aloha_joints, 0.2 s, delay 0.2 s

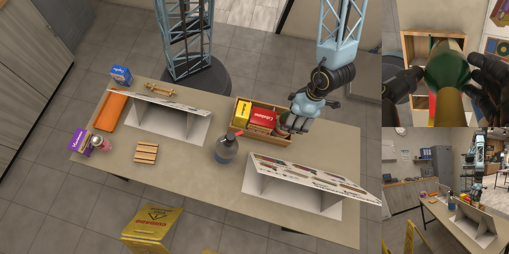R joints -8 58 -6 90 8 32 42, 784 46 199, 0 -2 -100, 72 -69 1, 78, tips 0 -48 175, 30 43 177, 0 54 178, -30 45 177. Torso joints 735. Camera 937 -462 1003, -36 15 -92, 46 89 -4
[-0.147, 1.012, -0.111, 1.577, 0.142, 0.560, 0.733, 0.51, 0.000, -0.048, 0.175, 0.030, 0.043, 0.177, 0.000, 0.054, 0.178, -0.030, 0.045, 0.177, 0.735]

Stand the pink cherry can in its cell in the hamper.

[-0.148, 0.994, -0.114, 1.585, 0.141, 0.571, 0.732, 0.70, 0.000, -0.063, 0.176, 0.030, 0.059, 0.178, 0.000, 0.068, 0.178, -0.030, 0.060, 0.178, 0.735]
